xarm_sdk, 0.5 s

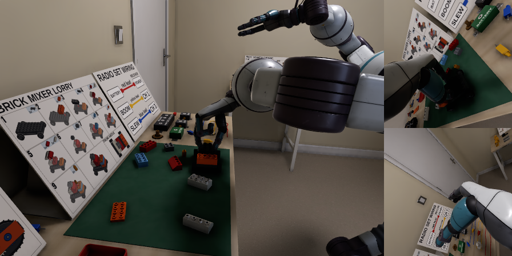R 482 -539 450, 97 7 -25, 1 -98 -22, 119, tips 21 -14 152, 30 130 154, 6 130 155. L 675 -228 61, 12 44 -89, -99 15 -6, 12, tips 21 -35 153, 23 -80 154, 9 -56 79. Base. Camera 825 539 414, -11 -93 -35, -99 11 4
right.set_servo_cartesian([481.8, -538.5, 450.0, -138.6, -70.7, -39.0])
right.set_gripper_position(850)
right.move_thumb(21.3, -13.5, 151.9)
right.move_index(30.0, 129.6, 153.6)
right.move_middle(5.7, 130.3, 154.5)
left.set_servo_cartesian([674.9, -227.9, 60.8, -176.3, 27.1, -97.1])
left.set_gripper_position(89)
left.move_thumb(21.0, -35.1, 152.7)
left.move_index(23.2, -80.2, 154.1)
left.move_middle(8.9, -55.6, 79.4)
base.move(0.0, 0.0, 0.0)

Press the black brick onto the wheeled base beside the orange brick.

right.set_servo_cartesian([482.1, -538.6, 449.8, -138.6, -70.7, -39.0])
left.set_servo_cartesian([675.2, -227.1, 48.6, -176.2, 27.1, -97.0])
left.set_gripper_position(0)
left.move_thumb(24.6, -64.2, 142.3)
left.move_index(28.3, -50.6, 143.2)
base.move(-0.1, -0.1, 0.0)
